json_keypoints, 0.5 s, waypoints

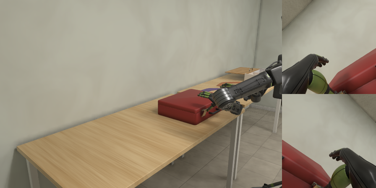R 503 -174 147, 86 1 -51, 51 0 86, 96, tips 16 -12 123, 21 106 124, 4 106 125, -12 107 121, -28 104 102. L 502 144 152, 87 -1 -50, -50 -2 -87, 96, tips 15 12 123, 21 -106 124, 4 -106 126, -13 -107 122, -28 -103 103. Base. Camera -226 1513 628, 67 -69 -26, -72 -69 -2
{"right": {"points": [399.9, -174.7, 208.8, 473.1, -173.8, 97.4, 532.6, -173.7, 197.0], "thumb": [15.7, -11.8, 122.8], "index": [20.9, 105.8, 124.2], "middle": [4.3, 106.3, 125.1], "ring": [-12.4, 107.0, 121.3], "little": [-27.9, 104.3, 102.2]}, "left": {"points": [398.1, 145.3, 211.9, 473.2, 143.2, 101.8, 531.1, 145.2, 202.3], "thumb": [15.4, 12.0, 123.0], "index": [20.6, -105.6, 124.2], "middle": [4.1, -105.8, 125.6], "ring": [-12.9, -106.7, 121.9], "little": [-27.7, -102.8, 103.1]}, "base": [0.0, 0.0, 0.000]}

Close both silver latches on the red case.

{"right": {"points": [405.7, -174.7, 213.3, 479.0, -173.8, 102.0, 538.5, -173.7, 201.7], "thumb": [15.8, -8.3, 123.2], "index": [20.8, 105.9, 124.5], "middle": [3.9, 106.3, 125.3], "ring": [-12.4, 106.5, 121.6], "little": [-27.7, 104.4, 102.5]}, "left": {"points": [404.1, 145.8, 216.4, 478.7, 143.4, 105.9, 537.0, 145.6, 206.2], "thumb": [15.0, 11.0, 123.4], "index": [20.6, -105.5, 124.2], "middle": [4.1, -106.0, 125.6], "little": [-28.0, -104.1, 102.7]}, "base": [-0.1, -0.1, 0.000]}
